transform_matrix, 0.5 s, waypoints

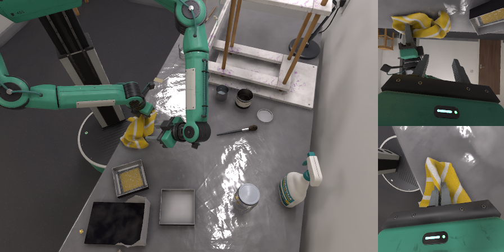R 388 193 27, -14 14 -98, 79 61 -3, 3. L 568 182 158, -61 -57 -55, 63 -77 10, 55. Camera 1034 119 948, -47 21 -86, 43 90 -1
right matrix: -0.593 0.792 -0.144 0.388 0.780 0.610 0.143 0.193 0.201 -0.027 -0.979 0.027; gripper: 0.003
left matrix: 0.481 0.629 -0.611 0.568 0.282 -0.770 -0.572 0.182 -0.830 0.102 -0.548 0.158; gripper: 0.055

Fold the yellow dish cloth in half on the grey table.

right matrix: -0.593 0.792 -0.144 0.391 0.780 0.609 0.143 0.197 0.201 -0.027 -0.979 0.070; gripper: 0.005
